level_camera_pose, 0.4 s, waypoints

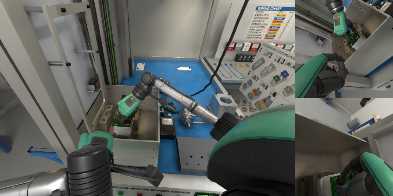R -86 459 437, -19 96 20, -71 0 -70, 12, tips 15 28 125, 15 65 125, 7 44 63, -10 42 56, -22 42 50. L -128 365 199, -35 93 7, 4 9 -100, 0, tips 33 -78 95, 29 -110 121, 5 -40 64, -10 -37 59, -22 -38 54. Base. Head -36 36. Camera 1438, 1 60 80, 100 -2 0
R478615359481596520429500430012t500500500i500500500m500500500r500500500l500500500 L468591300465593507504509400000t500500500i500500500m500500500r500500500l500500500 B500500500 E500500

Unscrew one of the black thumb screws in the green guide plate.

R478615359502597523401499512014t501498500i500501500m499499506r500499505l500498504 Li501501500r500500501
